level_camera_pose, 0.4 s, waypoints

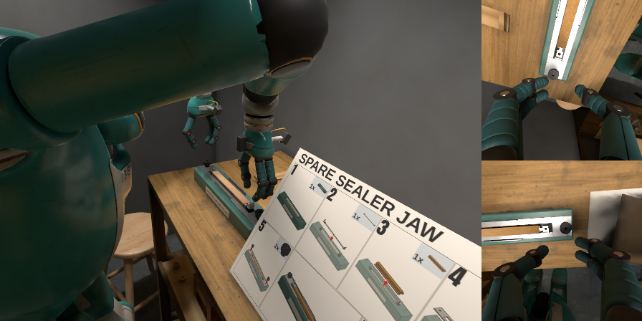R 47 345 594, 0 100 0, 48 0 -88, 40, tips 0 -29 145, 12 28 146, -12 29 146. L -104 341 856, 1 100 0, -73 1 -68, 40, tips 0 29 146, 12 -28 146, -12 -29 147. Base. Camera 486, 2 42 91, 100 -5 0
R512586398500600500548500412040t500500500i500500500m500500500 L474585464501600500427501432040t500500500i500500500m500500500 B500500500

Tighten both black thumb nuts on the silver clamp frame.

R505576398500600500548500412040 L469574460501600500427501432041
